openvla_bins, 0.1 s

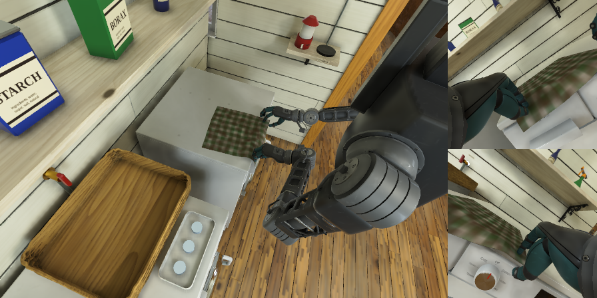R 227 -146 1193, -58 32 75, -74 -59 -32, 42, tips 15 16 124, 21 60 126, 4 86 125, -13 74 122. L 156 31 1053, -58 32 75, 74 59 32, 0, tips 15 -40 125, 21 -53 126, 4 -55 125, -12 -47 122. Base. Camera 860, 9 -59 -80

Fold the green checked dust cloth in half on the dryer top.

128 128 128 128 128 128 103 128 128 128 128 127 128 128 128 128 128 128 128 128 128 128 128 128 128 0 128 127 128 128 129 128 128 129 128 128 128 128 128 128 128
